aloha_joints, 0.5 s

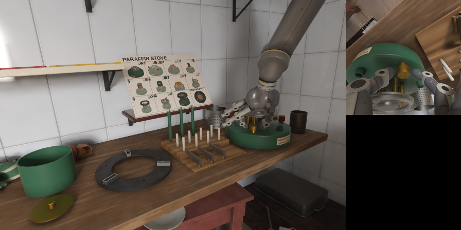R joints 1 29 12 121 -55 15 -20, 611 69 99, 38 -2 -92, 27 96 9, 40, tips 0 -33 176, 30 125 156, 0 31 178, -30 125 157. Torso joints 805. Base. Camera -77 487 355, 96 -12 -25, -14 -99 -6
[0.017, 0.500, 0.209, 2.119, -0.967, 0.261, -0.346, 0.26, 0.000, -0.033, 0.176, 0.030, 0.125, 0.156, 0.000, 0.031, 0.178, -0.030, 0.125, 0.157, 0.805, 0.000, 0.000, 0.000]

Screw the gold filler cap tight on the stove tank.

[0.310, 0.537, 0.469, 2.121, -0.938, 0.252, -0.732, 0.26, 0.000, -0.032, 0.175, 0.030, 0.125, 0.157, 0.000, 0.030, 0.178, -0.030, 0.124, 0.157, 0.805, 0.000, 0.000, 0.000]
